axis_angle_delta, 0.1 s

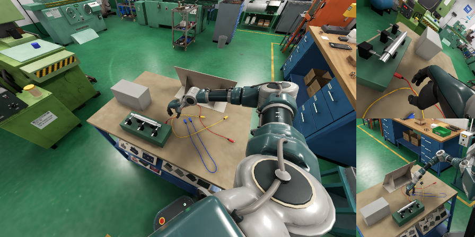R 553 -263 96, -2 4 -100, 90 44 0, 31, tips 14 24 125, 24 70 126, 6 70 125, -10 40 66, -22 39 59. Base. Head -30 52. Camera 118 -43 689, 53 -30 -79, -50 -87 0

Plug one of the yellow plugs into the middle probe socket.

position: -0.7 -2.6 0.0; rotation: -0.02 -0.04 -1.00 9.0; gripper: 3.2; thumb: 0.0 0.0 0.0; index: 0.0 0.0 0.0; middle: 0.0 0.0 0.0; ring: 0.0 0.1 0.0; little: 0.0 0.1 0.0
base: 0.0 0.0 0.0
head: 0.1 0.0
